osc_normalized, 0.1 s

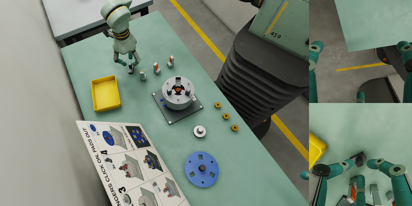R 462 -453 63, 0 0 -100, -94 35 0, 30, tips 0 -23 147, 20 12 146, -20 12 147. L 487 303 218, 0 0 -100, 0 -100 0, 142, tips 0 82 147, 71 -41 147, -71 -41 147. Base. Camera 731 3 689, -28 -34 -90, -68 73 -6

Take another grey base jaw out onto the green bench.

[0.009, 0.117, 0.071, 0.000, 0.000, 0.000, 0.56, 0.000, 0.000, 0.000, 0.000, 0.000, 0.000, 0.000, 0.000, 0.000, -0.001, -0.002, 0.001, 0.000, 0.000, 0.000, -1.00, 0.000, 0.000, 0.000, 0.000, 0.000, 0.000, 0.000, 0.000, 0.000, 0.000, 0.000, 0.000]
